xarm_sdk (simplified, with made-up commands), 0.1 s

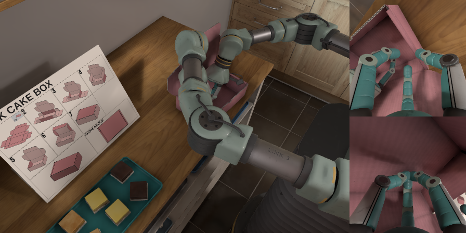R 582 -26 876, 5 43 -90, 9 90 43, 0, tips 0 -2 145, 2 7 147, -7 5 147. L 587 63 964, -3 -11 -99, 15 98 -12, 32, tips 0 24 147, 21 -12 147, -21 -12 147. Base. Camera 246 633 1686, 37 -50 -78, -80 -61 1
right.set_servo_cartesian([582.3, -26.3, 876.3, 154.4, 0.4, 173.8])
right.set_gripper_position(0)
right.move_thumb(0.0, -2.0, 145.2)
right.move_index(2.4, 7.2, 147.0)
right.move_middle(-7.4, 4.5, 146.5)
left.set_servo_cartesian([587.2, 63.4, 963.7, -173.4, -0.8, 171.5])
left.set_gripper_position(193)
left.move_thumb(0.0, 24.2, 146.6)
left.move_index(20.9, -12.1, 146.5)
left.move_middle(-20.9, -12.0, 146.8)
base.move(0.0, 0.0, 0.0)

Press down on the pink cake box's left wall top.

right.set_servo_cartesian([579.8, -26.6, 869.0, 154.8, -0.1, 173.9])
right.set_gripper_position(200)
right.move_thumb(0.0, 19.8, 129.9)
right.move_index(-25.2, -14.9, 120.1)
right.move_middle(21.7, -12.3, 121.8)
left.set_servo_cartesian([586.7, 61.4, 971.4, -163.0, -0.2, 173.7])
left.set_gripper_position(142)
left.move_thumb(0.0, 19.2, 146.6)
left.move_index(16.9, -10.1, 146.5)
left.move_middle(-15.9, -9.0, 146.8)
base.move(0.2, 0.0, 0.0)
